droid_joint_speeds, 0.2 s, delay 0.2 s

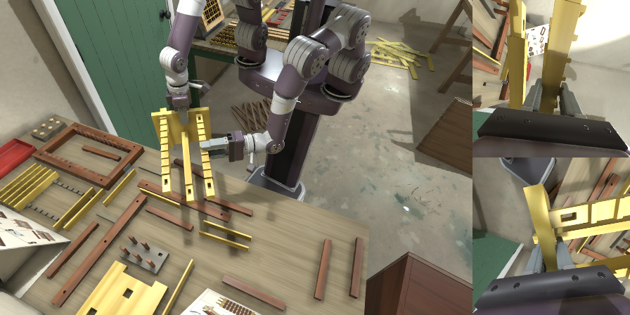R joints 6 16 32 96 0 36 38, 432 -231 267, 0 0 -100, 70 71 0, 22. L joints -18 35 58 81 -27 -84 -87, 517 -65 278, 71 -71 -1, 1 0 100, 35. Torso joints 833. Base. Camera 904 305 845, -55 -36 -75, -56 83 2

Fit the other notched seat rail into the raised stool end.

[0.00, 0.00, 0.00, 0.00, 0.00, 0.00, 0.00, 1.00, -0.07, -0.04, 0.03, 0.04, 0.07, -0.02, -0.02, 1.00, 0.000, 0.000, 0.000, 0.00]
